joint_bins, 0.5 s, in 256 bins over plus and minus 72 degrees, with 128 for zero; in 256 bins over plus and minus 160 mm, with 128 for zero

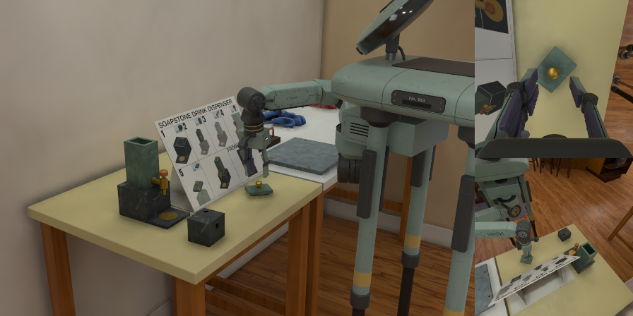R joints 58 108 -75 128 -71 99 -29, 579 22 87, 3 -17 -99, -98 -19 0, 48. Torso joints 594. Base. Camera -508 1244 718, 65 -68 -34, -72 -69 0

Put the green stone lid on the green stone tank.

129 124 119 132 119 123 128 101 128 128 128 128
